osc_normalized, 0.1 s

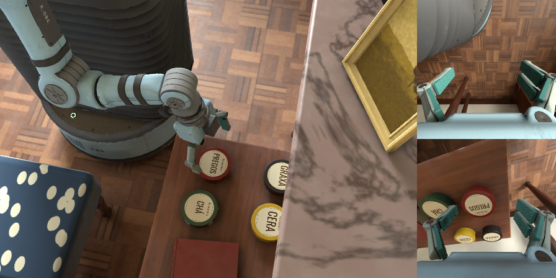R 400 -327 534, 23 -6 -97, 25 97 0, 110. L 266 212 532, 0 0 -100, 0 100 0, 120. Camera 511 -711 1470, -12 39 -91, 98 21 -3

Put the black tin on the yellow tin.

[0.092, -0.008, 0.003, -0.023, -0.063, -0.089, -0.83, 0.000, 0.000, 0.000, 0.000, 0.000, 0.000, -1.00]
